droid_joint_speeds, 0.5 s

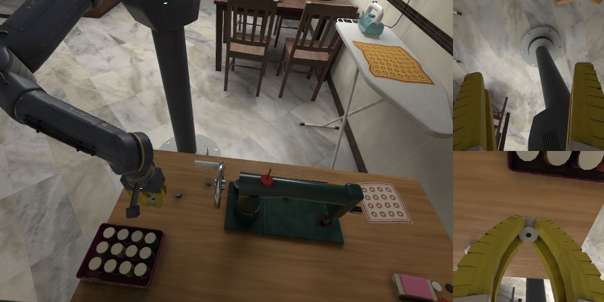R joints 55 65 -71 87 -131 90 -131, 544 -533 91, 0 0 -100, -81 -58 0, 11. L joints 110 10 -78 117 -103 115 -136, 362 -49 493, 0 0 -100, -47 -88 0, 110. Camera 878 -619 698, -39 49 -78, 75 66 5

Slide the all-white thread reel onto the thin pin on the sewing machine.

[0.41, -0.14, -0.07, 0.02, -0.09, 0.44, -0.05, 0.93, 0.00, 0.00, 0.00, 0.00, 0.00, 0.00, 0.00, 0.00]
